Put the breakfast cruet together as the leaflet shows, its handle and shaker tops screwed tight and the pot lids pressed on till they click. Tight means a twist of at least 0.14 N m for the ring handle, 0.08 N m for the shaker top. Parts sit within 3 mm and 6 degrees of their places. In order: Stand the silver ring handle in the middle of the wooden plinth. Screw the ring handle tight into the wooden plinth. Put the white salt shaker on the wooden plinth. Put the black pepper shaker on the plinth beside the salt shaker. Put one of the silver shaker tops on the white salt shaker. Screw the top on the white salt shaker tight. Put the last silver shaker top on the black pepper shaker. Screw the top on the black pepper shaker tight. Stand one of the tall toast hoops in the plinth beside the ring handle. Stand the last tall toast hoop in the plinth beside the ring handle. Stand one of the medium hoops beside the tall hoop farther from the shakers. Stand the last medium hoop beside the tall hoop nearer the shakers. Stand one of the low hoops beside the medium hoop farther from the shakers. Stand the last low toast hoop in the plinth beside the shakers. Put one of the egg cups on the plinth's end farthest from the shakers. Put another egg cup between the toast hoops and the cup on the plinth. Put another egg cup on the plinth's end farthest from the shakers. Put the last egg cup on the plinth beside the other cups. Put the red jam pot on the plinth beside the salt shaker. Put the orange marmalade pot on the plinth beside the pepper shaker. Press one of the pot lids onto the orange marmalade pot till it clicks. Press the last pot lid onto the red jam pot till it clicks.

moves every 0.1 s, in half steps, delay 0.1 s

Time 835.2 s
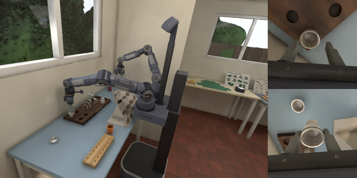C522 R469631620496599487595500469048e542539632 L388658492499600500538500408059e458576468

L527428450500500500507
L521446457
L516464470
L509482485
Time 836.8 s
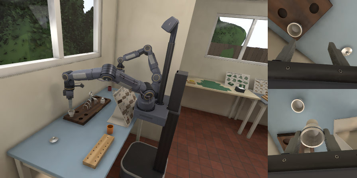C522 R469631620496599487595500469048e542539632 L393642480499600499538500408071e467563460

L501492482486500508500
L500488474480500510500
L498482468477500512500
L496478465474502515500
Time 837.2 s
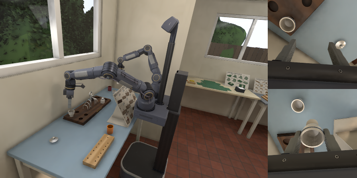C522 R469631620496599487595500469048e542539632 L393641476493599487538491408071e468560460

L496470458469504519500e517472504
L492462456464506523500
L491454458465510525500
L488446462465512530500e528464504
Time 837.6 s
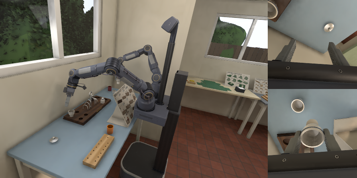C522 R469631620496599487595500469048e542539632 L391634466477591464538475411071e472553462

L485438465466516533500
L483430468467522535500
L477420477470528538500
L473416483476536540500
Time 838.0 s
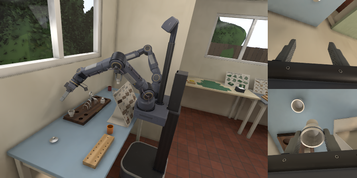C522 R469631620496599487595500469048e542539632 L387620459450570449533462414071e480544462

L476416488480544536500e556456499
L484424494485550528500e561456501
L499436503490552517500
L520456507492550508500e562466498
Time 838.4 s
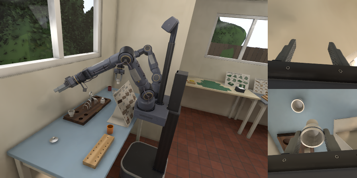C522 R469631620496599487595500469048e542539632 L382603457420549464513456411071e492535462

L541476511493550499500
L560494514494548490500e562470504
L579510508494544481500
L596524508497538473500
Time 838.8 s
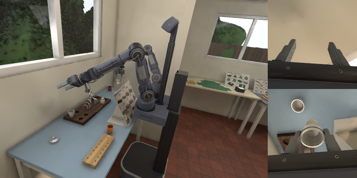C522 R469631620496599487595500469048e542539632 L392599460414551493479452415071e507527462

L610536500497534467500
L624544496497530462500
L632546491500524459500
L632542489502520458500
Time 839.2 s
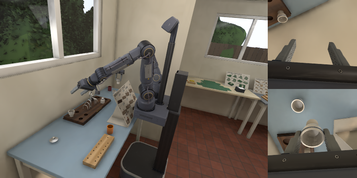C522 R469631620496599487595500469048e542539632 L417607459430571511448460425071e521522464

L633540486500516459500
L628534486500512459500
L622528486501508461500
L609522487501506465500
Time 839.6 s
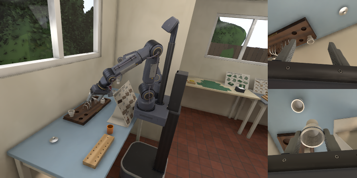C522 R469631620496599487595500469048e542539632 L446616456457589518430480431071e532520466

L598518490501504471500
L585512491500502474500
L567508494500500478500
L546504496500502485500
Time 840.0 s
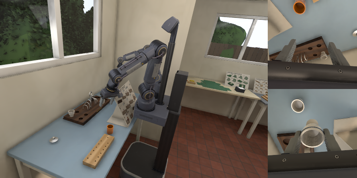C522 R469631620496599487595500469048e542539632 L466619454477595519427495432071e539520469

L529502497501502491500e507502495
L512500497500500496500
hold
hold
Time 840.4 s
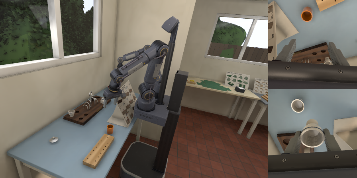C522 R469631620496599487595500469048e542539632 L471620454483597519426500433071e541520468

hold
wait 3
L502496499
hold
hold
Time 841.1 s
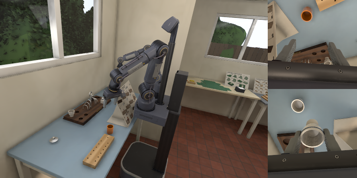C522 R469631620496599487595500469048e542539632 L471620454483597519426500433071e541520468

hold
B500504502
B500514505
B499527510
B499540514
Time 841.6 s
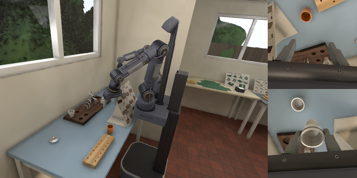C522 R468631618496599486595500470048e540539629 L471619452483597519427500432071e541520466

B499549518
B498556520
B498561522
B498562523
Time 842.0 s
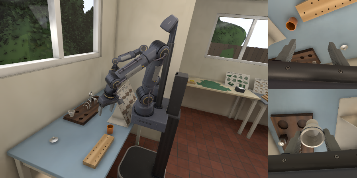C522 R456631592497599486597500475048e528539608 L468620427482597518430500428071e537520445

L503498501 B498562523
B498557521
B498549518
B498540515
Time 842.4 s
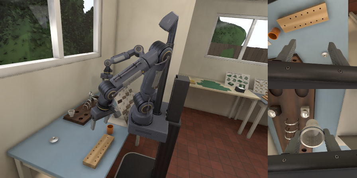C522 R443631559498599487598500482048e514539581 L466620395481597517435500424071e534520419

B499527510
B500515506
hold
hold
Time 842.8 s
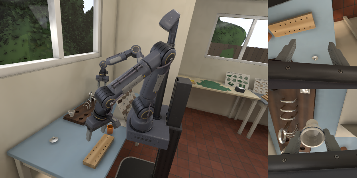C522 R438631543498599487599500485048e508539567 L467620379480597516438501422071e534520406

hold
hold
hold
hold
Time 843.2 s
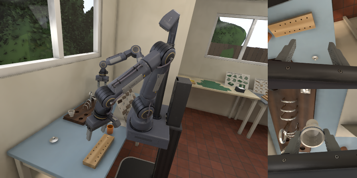C522 R438631543498599486599500485048e508539567 L467620380480597516438500422071e534520405

hold
R492496483
R481496463
R472498441500502500500
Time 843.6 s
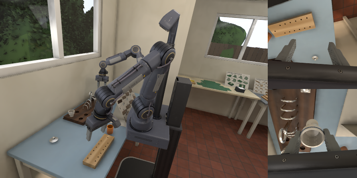C522 R437631542498599486599500485048e507539566 L467619380480597516438500422071e534520405

R465498428
R460498419500504500500
R455500416
R442510421
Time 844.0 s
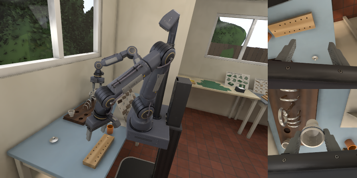C522 R429630527499599486599499483048e498542559 L467620380480597516438500422071e534520405

R431518432
R422530449499498502500
R418538466499494502500
R415546479500492502500
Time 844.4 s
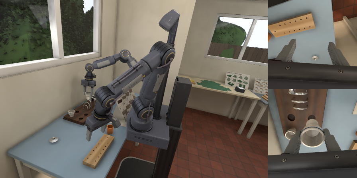C522 R415635512499599486599499483048e484551549 L467620380480597516438500422071e534520405

R417554489500492502500
R433570495500492502500
R451582499
R474580504
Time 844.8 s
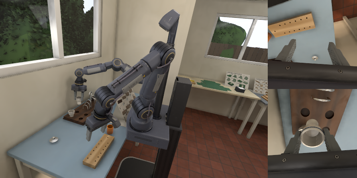C522 R397647508500599486599499489048e470570539 L467620379480597516438500422071e534520405

R492566508
R500550508
R503534505
R505518503
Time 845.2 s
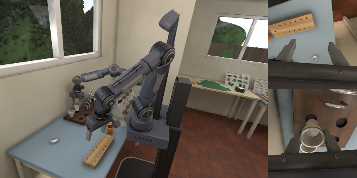C522 R393662509499599486599500490048e466581537 L467620380480597516438500422071e534520405

hold
R502498501
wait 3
R502496501
R502494500
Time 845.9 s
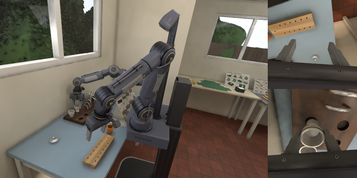C522 R393665509499599486599500490048e466582537 L467620380480597516438500422071e534520405

hold
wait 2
R503500503
R501502504
R499502504
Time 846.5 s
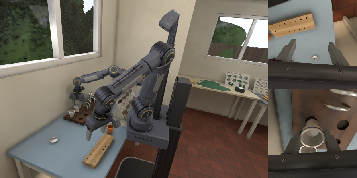C522 R393665509499599486599500490048e466582537 L467620380480597516438500422071e534520405

R499504504
R500506502
R502506501
R504506501
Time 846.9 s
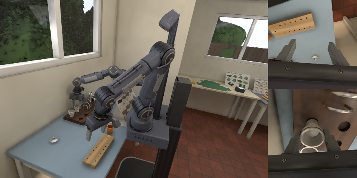C522 R393666509499599486599500490048e466583537 L467620380480597516438500422071e534520405

R504504501
R504504501
R502504501
R502504501
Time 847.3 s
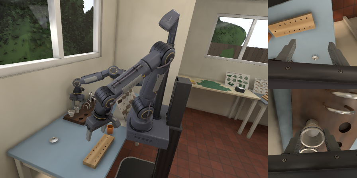C522 R393667509499599486599500490048e466584537 L467620380480597516438500422071e534520405

R502504501
R502506501
R502506501
R504504501
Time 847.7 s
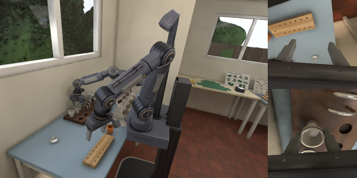C522 R393669509499599486599500490048e465585537 L467620380480597516438500422071e534520405

R504502501
R502502501
R502502501
R502502501
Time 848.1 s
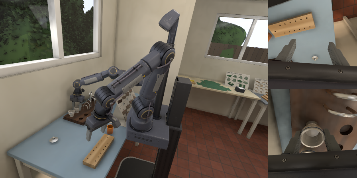C522 R393670509499599486599500490048e465585537 L467620380480597516438500422071e534520405

R502502500
R502502500
R502506501
R502508501
R502498501
